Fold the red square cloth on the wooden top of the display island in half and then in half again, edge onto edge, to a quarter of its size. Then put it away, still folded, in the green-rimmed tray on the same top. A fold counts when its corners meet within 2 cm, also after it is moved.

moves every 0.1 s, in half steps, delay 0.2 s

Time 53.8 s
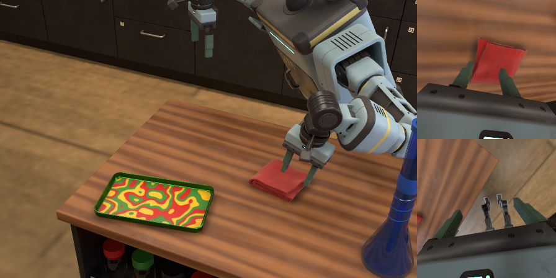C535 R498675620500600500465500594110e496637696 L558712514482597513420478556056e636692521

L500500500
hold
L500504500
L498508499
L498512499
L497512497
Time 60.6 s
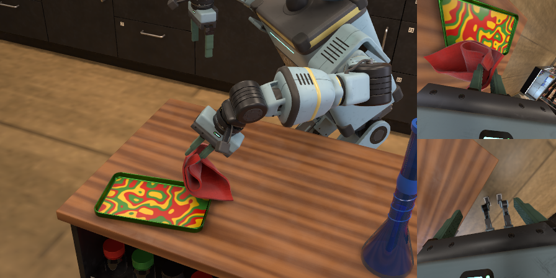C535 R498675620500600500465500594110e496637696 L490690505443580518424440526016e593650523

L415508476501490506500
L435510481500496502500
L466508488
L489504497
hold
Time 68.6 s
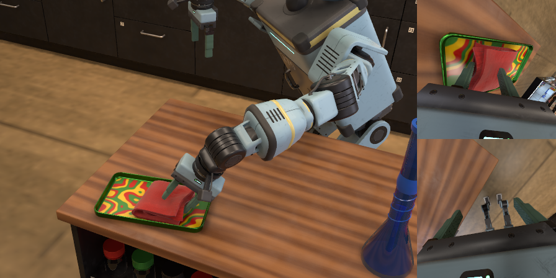C535 R498675620500600500465500594110e496637696 L483713491448585513418447520050e577660524

L528474487
L518462491
L507472496
L501490498
hold
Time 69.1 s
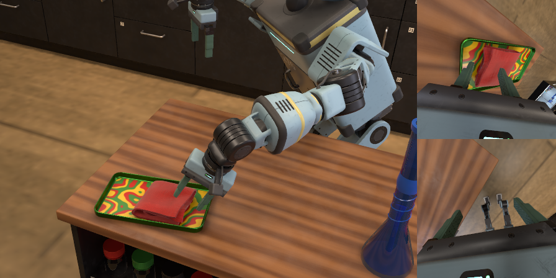C535 R498675620500600500465500594110e496637696 L491706488453588512415452521052e581656524

hold
L501504498503500514478
L505508495507500527500
L508512490508500533500
L506512490508500533500
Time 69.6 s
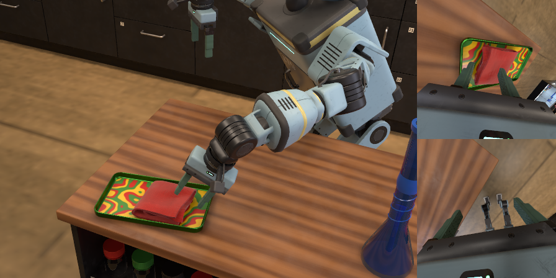C535 R498675620500600500465500594110e496637696 L491706487451586512416449521046e582657523

L504510491508500533500
L506508490508500533500
L508510490508500533500
L508508490507500529500
L505506495504500517500
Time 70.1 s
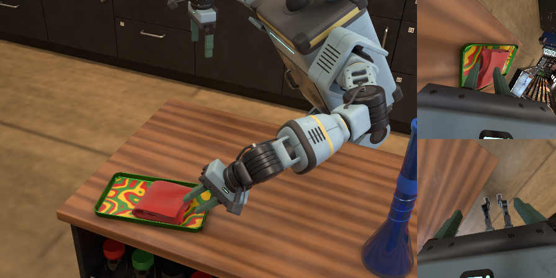C535 R498675620500600500465500594110e496637696 L492709485427566518436425516030e596666518

hold
L500500500500500502500
hold
hold
L490506509499500494506
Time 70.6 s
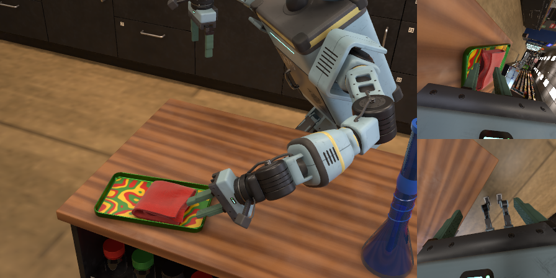C535 R498675620500600500465500594110e496637696 L493710483418554520447416513030e601671516

L478512520497500488500
L473514523497500486500e472494503
L476514521497500488500
L486510512498500492500
L493502506
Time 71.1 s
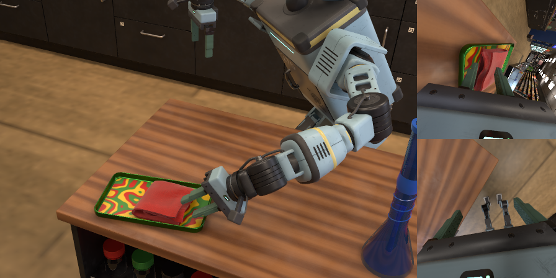C535 R498675620500600500465500594110e496637696 L490712486422560519442420515036e597669517

hold
hold
L490500502
L481502505
L475502506
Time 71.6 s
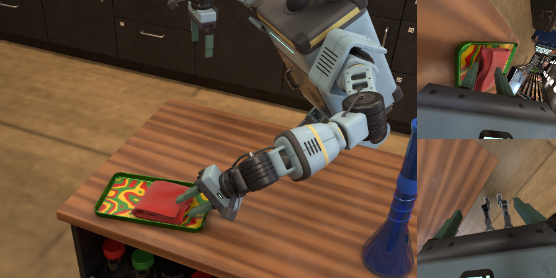C535 R498675620500600500465500594110e496637696 L488714488424562519439422515036e594669518

L479500505502500501500
L488500503
L496500501500500500500
hold
L500500500500500500464
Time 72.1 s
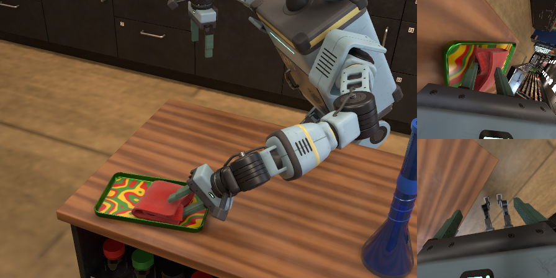C535 R498675620500600500465500594110e496637696 L483714489424562519440421514036e590669518

hold
hold
hold
hold
L500500500
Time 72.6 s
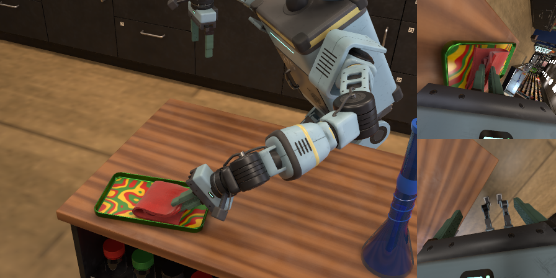C535 R498675620500600500465500594110e496637696 L483714489424562519440421515008e590669518

L500498500
L496486501
L492474502
L486464503498500499500
L481458505497500497500
L473458507499500494500
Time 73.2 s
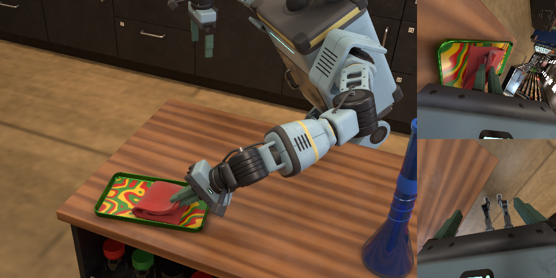C535 R498675620500600500465500594110e496637696 L482710490424562519440422515008e589668519

L471464507498500492500
L481478505
hold
hold
hold
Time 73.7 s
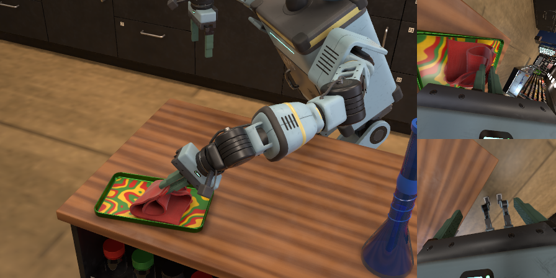C535 R498675620500600500465500594110e496637696 L476701491427566518436425516008e582662522

L500500500
L498494500
L492476500500500498500
L486456502499500496500
L486440503497498497500
L490436502496496499500
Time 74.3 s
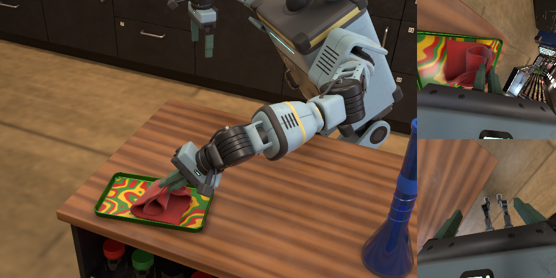C535 R498675620500600500465500594110e496637696 L476699491427566518436425516008e581661522

L498436499494494500500
L503446497493494498500
L502470500
L500492500
hold
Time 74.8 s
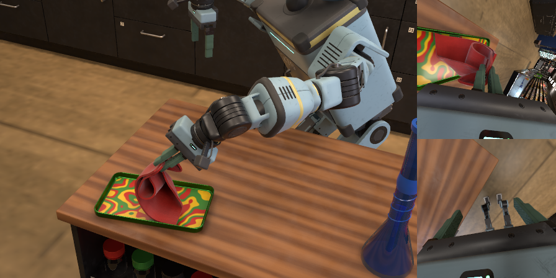C535 R498675620500600500465500594110e496637696 L474683491428568512434427517008e578652526

hold
hold
hold
hold
hold
hold
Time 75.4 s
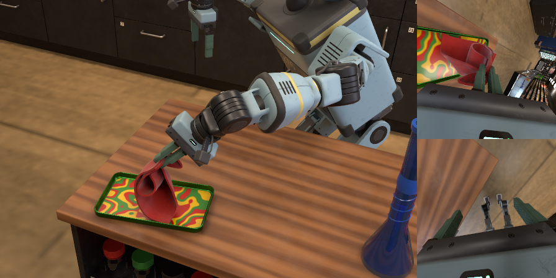C535 R498675620500600500465500594110e496637696 L474682491428568512434427517008e578652526

hold
L500524502502502501500
L501548504505504503500
L507562502507504502500
L511562501506506500500
L516560498503504503500e520534482
L518556497e530534482
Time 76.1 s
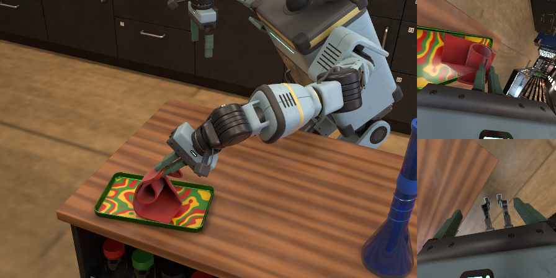C535 R498675620500600500465500594110e496637696 L475691492427567516435426516008e580656524

L523550494501500506500e535528483
L526544495e533524485
L524538496501500506500e530518488
L517528496501500506500e525516492
L510514498
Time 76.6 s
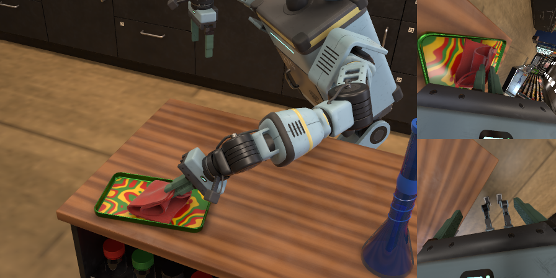C535 R498675620500600500465500594110e496637696 L480705491425564518438423515008e587664520

hold
hold
hold
L501500498500500500510
L503500497500502500506
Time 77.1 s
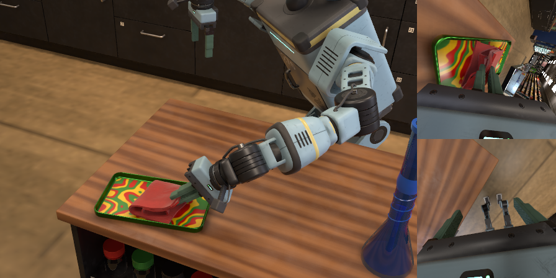C535 R498675620500600500465500594110e496637696 L482709490424562519440421515008e590667519

L509496496
L515492494
hold
L506498499
L500500500
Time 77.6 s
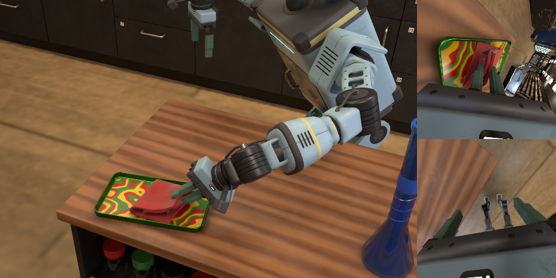C535 R498675620500600500465500594110e496637696 L484708489424562519440421515014e592666518

hold
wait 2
L496496501500498500511
L496492501
L504492499
L513496495
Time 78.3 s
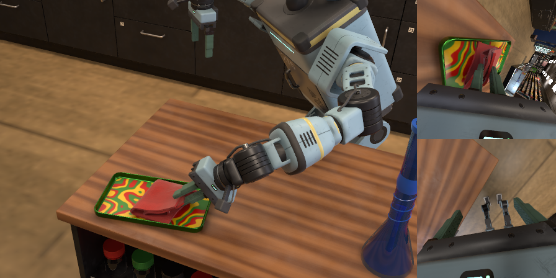C535 R498675620500600500465500594110e496637696 L484708489424562519440421515025e592666518

L511500495
L504500499
hold
hold
L500502500
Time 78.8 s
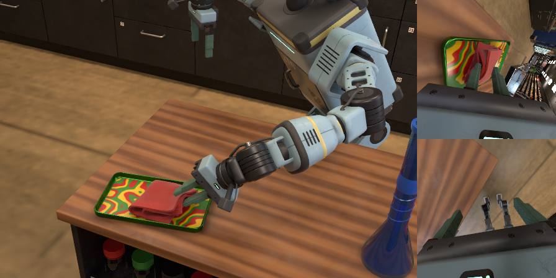C535 R498675620500600500465500594110e496637696 L486707489424562519440421515025e593666518

L490506502
L481512505
L483510504
hold
L500498500500500500500
L500498500500500500475
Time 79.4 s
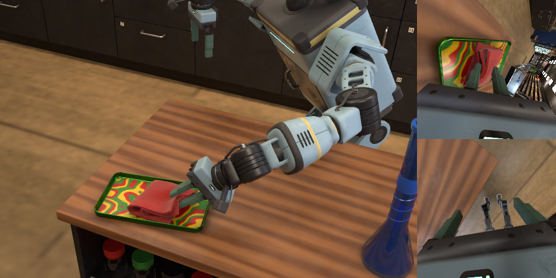C535 R498675620500600500465500594110e496637696 L483709489424562519440422515025e590666519

L500500500
hold
hold
L498496500
L492484502499500496500
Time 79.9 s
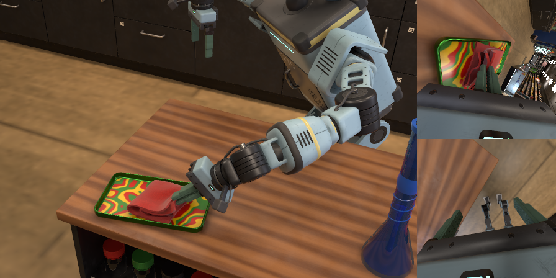C535 R498675620500600500465500594110e496637696 L483708489424562519440422515004e591666519

L485472504499500494500
L475462506499500494500
L473464507498500492500
L481478505
L492492502
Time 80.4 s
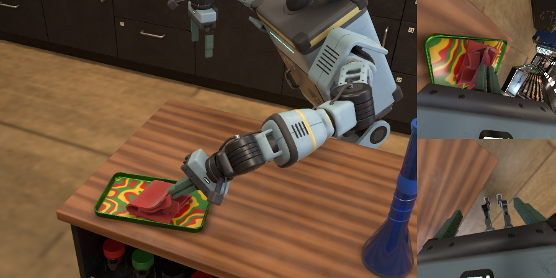C535 R498675620500600500465500594110e496637696 L480703490426564518437423515004e586663520

hold
hold
hold
hold
L515520494501500504500
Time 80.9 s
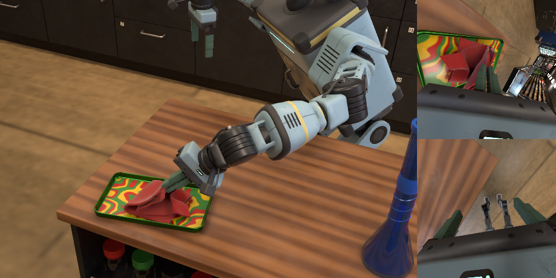C535 R498675620500600500465500594110e496637696 L478700491427566518436425516004e583661522

L531538490501500506500
L534550489502502508500
L527546493501502506526
L516532498
hold
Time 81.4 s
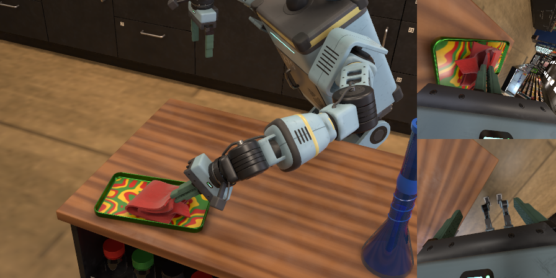C535 R498675620500600500465500594110e496637696 L484709489424562519440422515008e590666519

hold
hold
hold
L492504502502500508500
L485506504503498514496
L481506505503498514500
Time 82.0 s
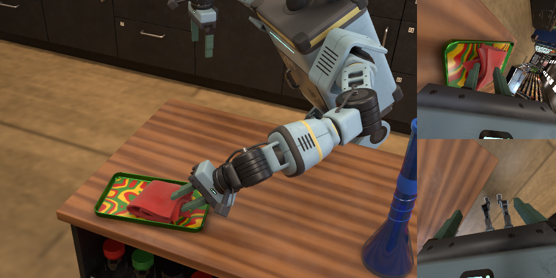C535 R498675620500600500465500594110e496637696 L484711489424562519440422515030e591667518

L481502505502500510500
L486500503501500506500
hold
hold
L500500500500500500474
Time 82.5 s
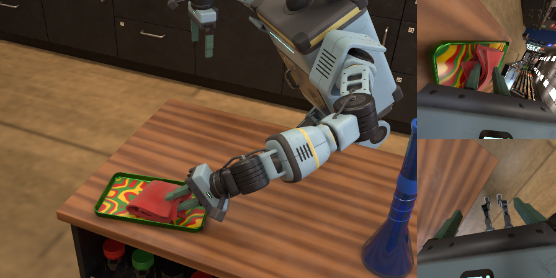C535 R498675620500600500465500594110e496637696 L480712490418554520447416513026e590670518

L500500500
hold
hold
L500496500
L496482501499500496500
